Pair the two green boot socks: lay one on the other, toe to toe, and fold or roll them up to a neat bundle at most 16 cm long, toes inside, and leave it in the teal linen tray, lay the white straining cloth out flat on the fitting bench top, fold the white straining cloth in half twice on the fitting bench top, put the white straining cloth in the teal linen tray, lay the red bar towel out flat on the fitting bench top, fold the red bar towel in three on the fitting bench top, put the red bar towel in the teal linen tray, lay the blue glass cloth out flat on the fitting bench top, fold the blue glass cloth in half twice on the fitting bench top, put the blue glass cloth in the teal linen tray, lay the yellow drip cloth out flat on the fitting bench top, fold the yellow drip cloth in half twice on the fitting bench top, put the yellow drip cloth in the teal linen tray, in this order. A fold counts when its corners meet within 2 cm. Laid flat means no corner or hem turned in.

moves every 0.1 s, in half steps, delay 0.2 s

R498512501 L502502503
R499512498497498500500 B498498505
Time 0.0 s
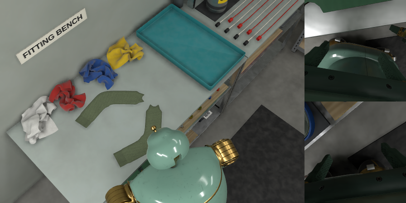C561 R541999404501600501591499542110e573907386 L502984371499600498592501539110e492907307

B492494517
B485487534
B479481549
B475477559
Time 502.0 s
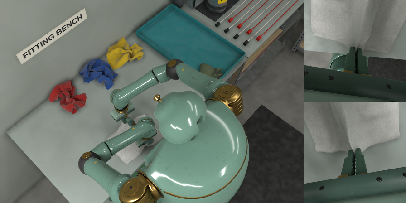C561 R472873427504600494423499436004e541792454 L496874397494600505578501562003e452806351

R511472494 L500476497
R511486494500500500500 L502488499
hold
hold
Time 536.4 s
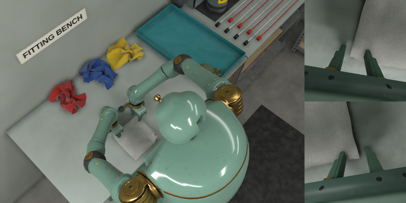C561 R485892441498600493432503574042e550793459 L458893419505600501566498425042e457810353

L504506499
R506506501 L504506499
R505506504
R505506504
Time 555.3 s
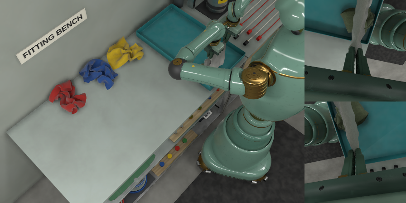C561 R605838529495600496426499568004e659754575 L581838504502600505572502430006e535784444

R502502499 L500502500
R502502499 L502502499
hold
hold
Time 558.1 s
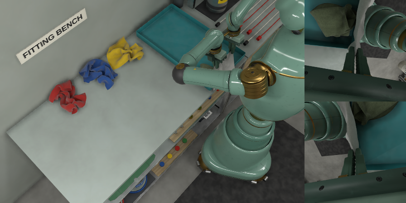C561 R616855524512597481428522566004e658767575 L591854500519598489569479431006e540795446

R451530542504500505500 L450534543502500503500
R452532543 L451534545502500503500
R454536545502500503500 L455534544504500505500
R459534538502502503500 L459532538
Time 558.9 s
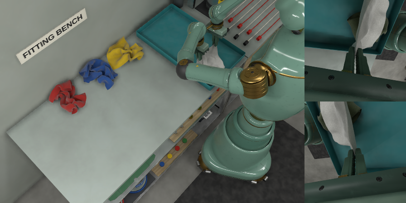C561 R596861542509598483428519567004e652774571 L571861518516598492570482430006e544797453

hold
hold
hold
hold
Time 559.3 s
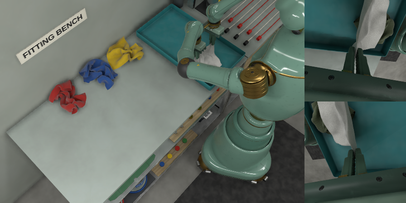C561 R593862545508598483428517567004e650776571 L568862521515599493570484430006e546797455

hold
R502516499
hold
Re498496504 Le496508498
R500516500e499498506 L500514500e492512499
R500514500e500504507 Le490512500
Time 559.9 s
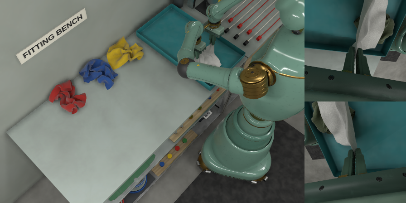C561 R593862544508598483428517567004e651776571 L568862521515599493570484430006e545797455

Re502506509 Le488510501
Re502508509 Le486512501
Re501510512 Le484514502
Re502512513 Le482516503
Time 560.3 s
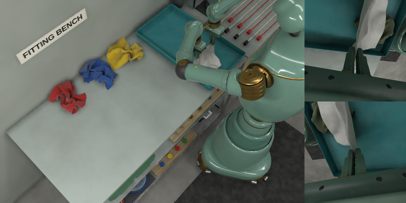C561 R593862545508598484428517567004e651776572 L568862521515599493570484430006e543800454

Re502514513 L502516499500500500500e480518503
Re502514513 Le481518504
Re501514512 Le481516504
Re501514512 Le482516506
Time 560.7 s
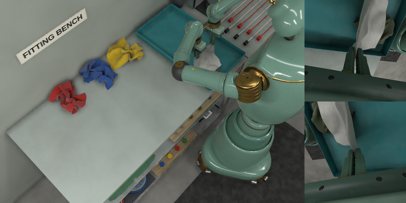C561 R593862545508598483428517567004e651779575 L568862521515599493570484430006e540803455

Re501514512 Le482516506
Re501514512 Le482516506
Re501514512 Le483516508
Re501516512 Le483516508
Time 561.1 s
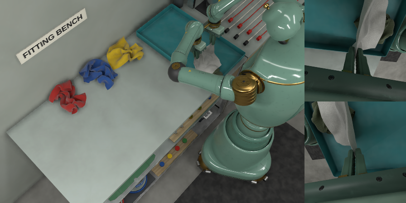C561 R593862545508598484428517567004e652782578 L568862521515599493570484430006e536807456

Re500516510 Le483514508
Re500514510 Le483514508
Re500516510 Le483514508
Re500516510 Le484514509
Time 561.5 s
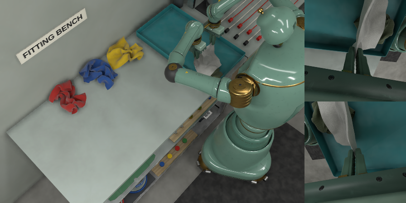C561 R593862545508598484428517567004e652785580 L568862521515599493570484430006e532810457

R502518499e499516508 L502518499e484514509
Re498512507 Le488512507
R500518497e498508504 Le492508506
hold
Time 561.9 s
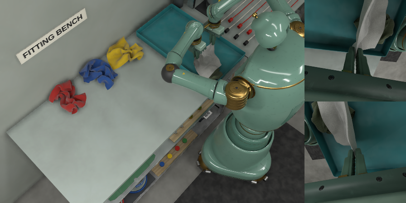C561 R594862545508598484428517567004e652788582 L568862521515599493570484430006e528813459

L502520499
hold
hold
L500518500
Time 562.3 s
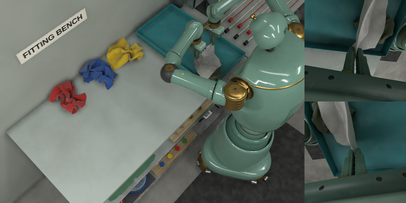C561 R593862544508598483428517567004e652789583 L568862521515599493570484430006e527814460

hold
hold
R495524506 L495524504
R487534512503500500500 L490532510
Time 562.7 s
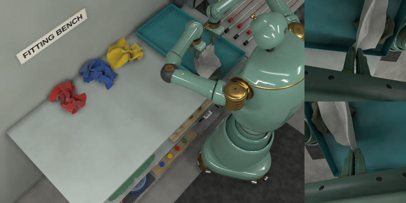C561 R593862544508598483428517567004e652789583 L568862521515599493570484430006e527815460

R480542520 L480540517501500502500
R475548526501500502500 L472544523
R467550532502500503500 L466548528502500503500
R462554533502500503500 L461554532
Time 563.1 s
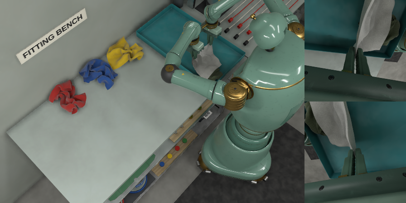C561 R590866548508598484428517567004e650791583 L565866524515599493570484430006e528816461

R461556534502500503500 L461554534504498502500
R462556536502500503500 L460554537504498502500
R462554536502500503500 L459554538502500503500
R459552536504500505500 L460556537504500505500
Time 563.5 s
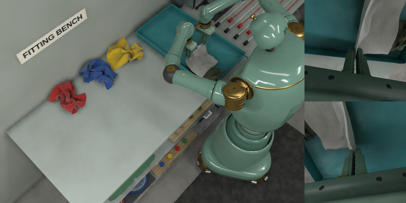C561 R582874555507599485428515567004e646798581 L557873531514599494571486431006e530821463

R459550536505500504500 L460554537
R460550537505500504500 L460552537506500505500
R462548539505500506500 L460548537506500505500
R462548539505500506500 L462546539505500506500
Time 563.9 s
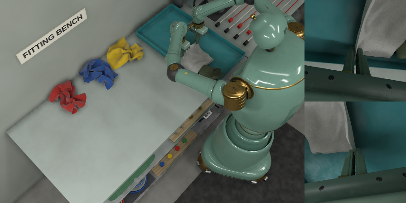C561 R573881563505599487427513568004e640805579 L548881539512599495571488430006e535826469

R462544536506500505500 L466544538505500506500
R464540529 L470540533
R472534523504500505500 L475534524505500504500
R482528519 L483528518
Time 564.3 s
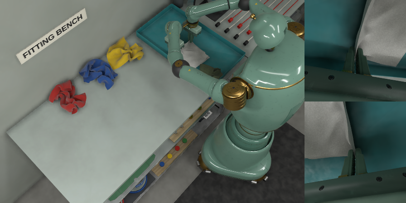C561 R565888571502599490427509568004e633812574 L540888548509600498571492430006e542828475

R492522509 L490522510
R497518502
L500516500501498502500
hold
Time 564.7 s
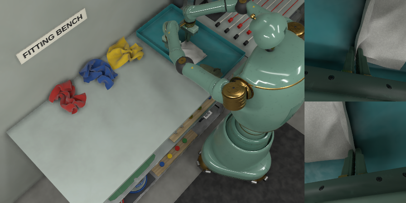C561 R562890575501600491427507568004e630815571 L537890551508600500571494430006e547827480

hold
hold
R500514503501500502515 L500518500501500502514
R498512507504500502527 L497518502501502502525
R496512508505500504500 L495518504502502503500
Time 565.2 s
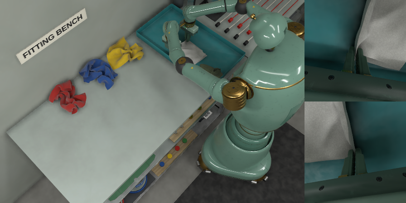C561 R561890575501600491427507568004e630815571 L537890551507600500571495430006e547828480

R495510506504500505504 L494514505504500505504
R495510506504500505500 L492512503504500505500
R496508505504500505500 L494508505505500504500
R498510504502502503500 L498508504505500504500
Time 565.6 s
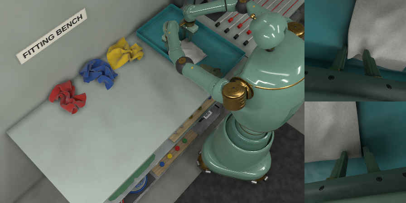C561 R561889576498600494427503568035e630815572 L536890552505600502571498429035e547827480

R497510502502502503500 L500508503
hold
R502516499502500499504 L500514500500500500504
L502516499
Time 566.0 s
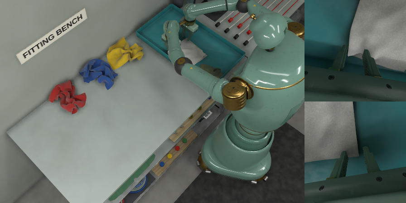C561 R560888577495600496427500569035e631814572 L535888553503600505571501430035e545827479

R502516499500500500500
R500516500500500500497 L502518499500500500497
hold
hold
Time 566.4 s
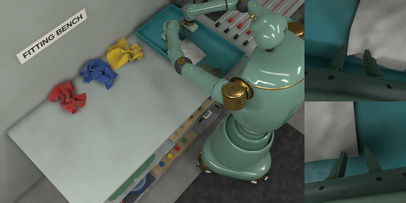C561 R560888577496600496427499569039e631813572 L535888553503600505571501430039e545827479

hold
R503498498 L502498499
R505478496500498503506e510470513 L502478496501500502506
R505460494 L501458492
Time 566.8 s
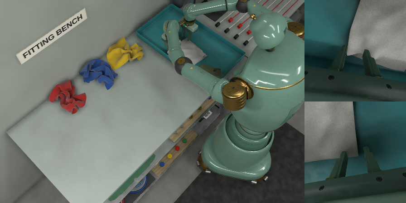C561 R559888578496600496427500569036e631814572 L535888553503600505571501430036e546827479

R507448490498500501504 L504446485500500500503
R516438485 L507438480
R530436480499500498504 L514436472500500500504
R548438477 L525438456498500501500
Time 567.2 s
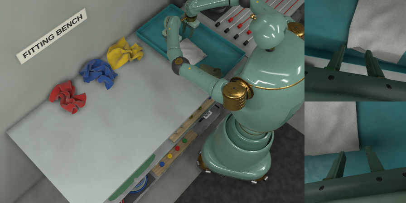C561 R560876576495600496427499568044e634806575 L535877551502600505571502430045e541823476

R561444474500500497500e555438523 L535446444
R570456473 L536454435497500500500
R571468471500500497504 L534462432497500500503
R562482476 L527478440
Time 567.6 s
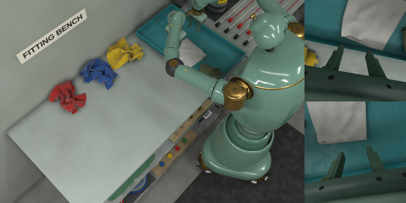C561 R569860572495600496427499568048e643794580 L540860543501600505571503430049e532816468

R548494484 L520494453
R527506492 L511506474
hold
hold
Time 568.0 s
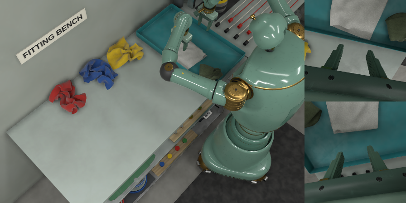C561 R582852567495600497427499568052e655787583 L546851531500600505571503430052e526810459

L502518499
hold
B500504500
B500510500
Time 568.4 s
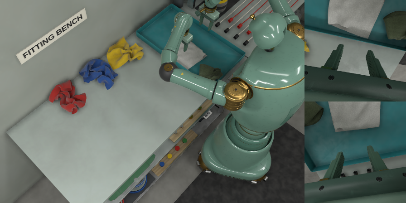C561 R583851567496600497427499568052e656786583 L546851530501600504571502430052e526809458

R499516496 B501518500
B501525500
B501532500
L500516497 B501539500
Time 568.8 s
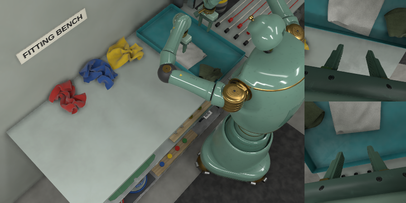C561 R580852564496600496427499568052e653787580 L543851527501600504571502430052e523809455

B501545501
L499500496500500500500 B501551501
B501556500
B501560500
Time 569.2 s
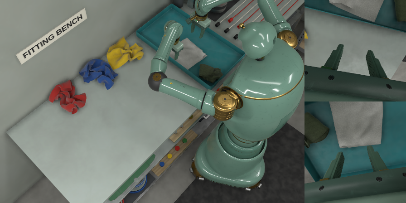C561 R568854553496600496427500568052e641788569 L531853516501600504571502430052e511811444

B501564501
B501566501
B502568501
B502570500
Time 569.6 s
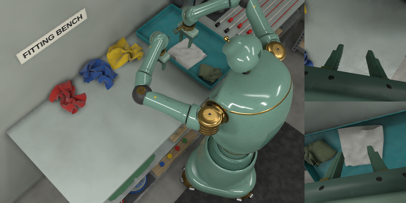C561 R550854534496600496427500568052e622787551 L513853497501600504571502430052e493810425

B502570500
B501568501
B501567501
B501565500
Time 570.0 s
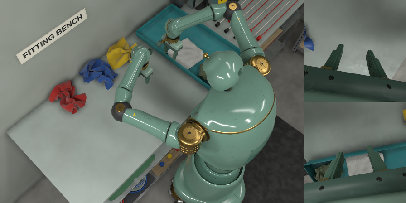C561 R528854513496600496426500568052e601787530 L491853476501600504571502430052e471810404

B501563500
B500559501
B500553501
B501548500
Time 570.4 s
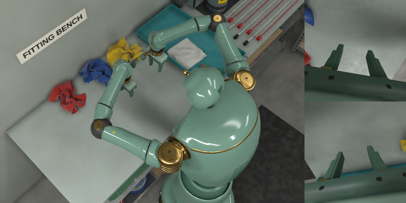C561 R508854493496600496426500568052e581787510 L471853456501600504571502430052e451810383

B501542502
R548488511499500506500 B501533497
B495520493
B490513483
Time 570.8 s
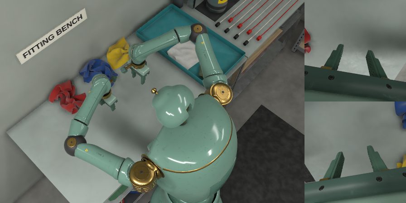C561 R488854477496600496425500567052e568786496 L452854439501600504572502431052e435807367

B492513487
R532488473 L531480484
R541494452
R553504425501476494500 L566480478504520505500
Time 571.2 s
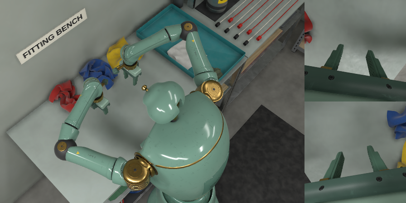C561 R478854477496600496426499567052e561783493 L442856434502600502578500438052e430806355

R556516418500470490500 L575486483504528505500
R532526446499476488500 L554500502502528503500
R496526478 L511516504
R482516503496496495500 L488516511499502498500
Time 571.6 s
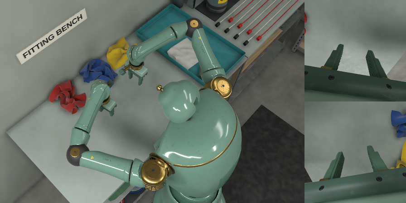C561 R488851472494600497421497561052e562782498 L453851431499600504579503439052e437805354

R514498509500502503500 L510494510500496500500
R519494498 L512488506
L521492494501502502500
R515504484499494498503 L519496498 B499500498
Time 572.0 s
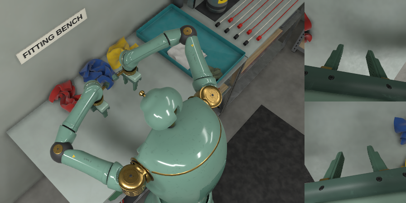C561 R480854469498600496425501566052e559783487 L443854431502600504571501430052e424806356

R496508498499496498500 L500504510501508502500
R465510494502496499497 L466516508501512502503
R458502484504492499500 L455516506501516504500
R463502490504490502497 L460514517502522506497
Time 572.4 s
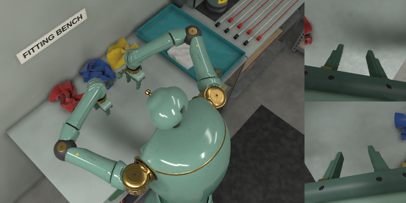C561 R481854469497600496424500566055e558783488 L445853432501600504569502428052e423806357

R446504485504488502500 L446520521503528508500
R422512483506486498497 L423534521503532508497
R417512480506484498500 L422536519504534509500
R434508479506484501497 L440526527506534511497
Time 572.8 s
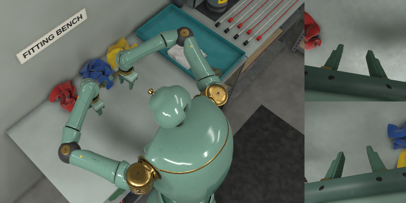C561 R471854468496600499420498559049e546784485 L434857435498600504560505420052e426811356

R449504476505484504500 L460514533507532512500
R449510466506482501500 L465512534508532511496
R455514464504484499500 L474508529509528508500
R471514462503484500500 L492502526508526507500
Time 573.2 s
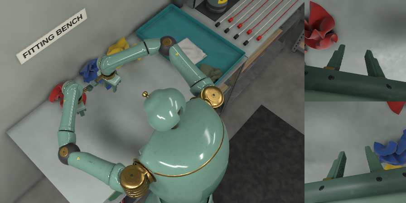C561 R452856465497600502415496552043e529788476 L413865438495600506544508410046e427818358

R496506465 L518486521
R516504468502488499503 L540476520
R516508465
R513512460500486497497
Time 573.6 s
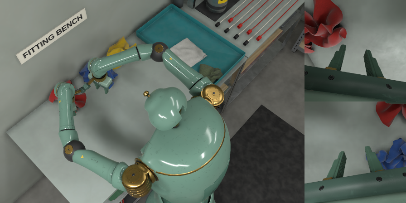C561 R442857464496600505413494548043e522791470 L403870441493600506537508407042e431820362

L552474519509516506500
hold
hold
hold
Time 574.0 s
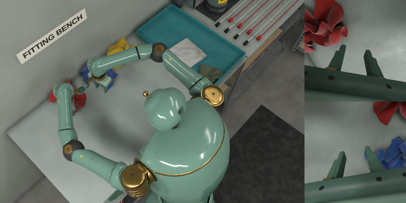C561 R442857465496600505413494550043e522791470 L402870441493600506536509407042e430820362

hold
R523506460500486497503 L554470522
R521506462 L551470521
R518506461499486496497e462538473 L549474518e523496550
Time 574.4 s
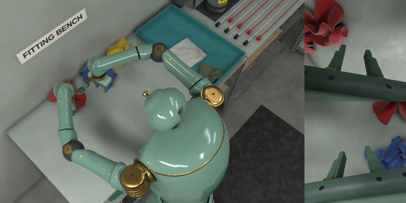C561 R441857465496600505414494550043e522791470 L402870441492599506536509407042e430820362

R518506461e463542478 L548474517508514504500e516504548
R519506466500488497500e461548482 L546474515e512514549
R517508470e464552485 L542478513e512520549
R517508470500490497500e462554486 L541480512505516504500e510524550
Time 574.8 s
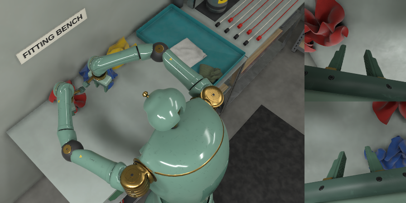C561 R441856465495600505414494550043e522791470 L401870441492599507536509407042e428820362

R518506471e462554489 L540480510505514504500e507526550
R518508474500490497503e460556490 L537484510e506528551
R514508475e460554490 L533486508504514502500e507526550
R514508475500492497497e460554487 L533486508e510522550
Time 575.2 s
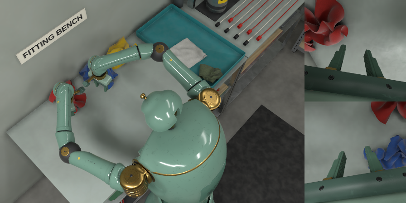C561 R441856466495600505414493551043e522793473 L401870441492599507537509407042e424825362

R516508478e459550486 L533486508504512505500e512520549
hold
hold
hold
